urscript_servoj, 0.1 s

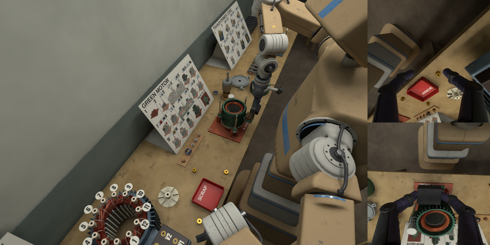R joints 110 8 -103 134 -70 6 127, 232 -114 154, 0 0 -100, 2 100 0, 42, tips 0 -28 146, 0 30 146. L joints 106 104 -115 139 -76 -8 -12, 192 433 93, 12 -12 -98, 71 70 0, 60, tips 0 39 146, 0 -38 146. Torso joints 543. Base. Camera 141 605 862, 37 -54 -76, -87 -48 -9
servoj([1.9117, 0.1391, -1.7937, 2.3430, -1.2203, 0.1116, 2.2086]) # right
rq_move(171) # right
set_thumb([0.000, -0.028, 0.146]) # right
set_index([0.000, 0.030, 0.146]) # right
servoj([1.8570, 1.8170, -2.0093, 2.4213, -1.3320, -0.1436, -0.2068]) # left
rq_move(133) # left
set_thumb([0.000, 0.039, 0.146]) # left
set_index([0.000, -0.038, 0.146]) # left
set_torso([0.543])
set_base([0.000, 0.000, 0.0000])

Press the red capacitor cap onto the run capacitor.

servoj([1.9126, 0.1268, -1.7913, 2.3313, -1.2214, 0.1168, 2.2099]) # right
rq_move(201) # right
set_thumb([0.000, -0.007, 0.139]) # right
set_index([0.000, -0.002, 0.135]) # right
servoj([1.8560, 1.8232, -2.0119, 2.4067, -1.3277, -0.1403, -0.2264]) # left
rq_move(134) # left
set_base([0.000, 0.000, -0.0001])
